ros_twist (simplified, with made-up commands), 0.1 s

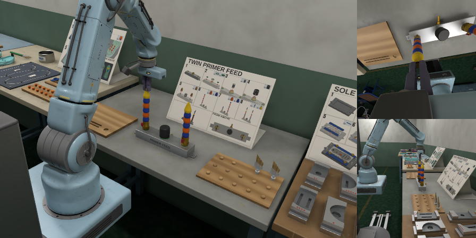R 504 95 220, 1 0 -100, 0 -100 0, 6. Base. Camera -342 -562 662, 76 45 -47, 54 -84 7

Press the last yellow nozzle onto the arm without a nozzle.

twist: {linear: {x: -0.001, y: 0.000, z: 0.020}, angular: {x: 0.00, y: 0.00, z: 0.00}}
gripper: {position: 0.000}
cmd_vel: {linear: {x: 0.000, y: 0.000}, angular: {z: 0.00}}
